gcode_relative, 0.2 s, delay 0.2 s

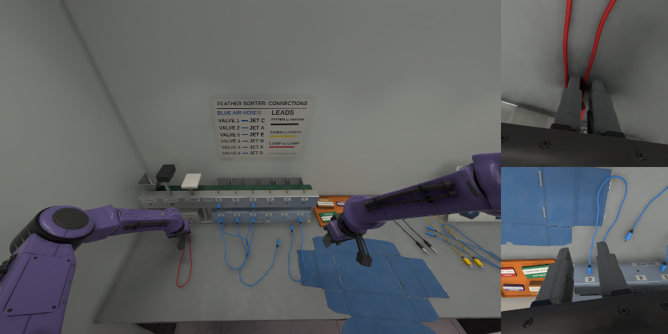R 426 -275 243, 17 3 -98, -18 98 0, 30. L 575 328 18, 24 8 -97, -29 96 1, 14. Base. Head 0 38. Camera 135 -1 789, 79 0 -62, 0 -100 0

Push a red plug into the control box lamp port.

T2 G91 G1 X0.0 Y0.0 Z0.0 A0.0 B0.0 C0.0 S0.0
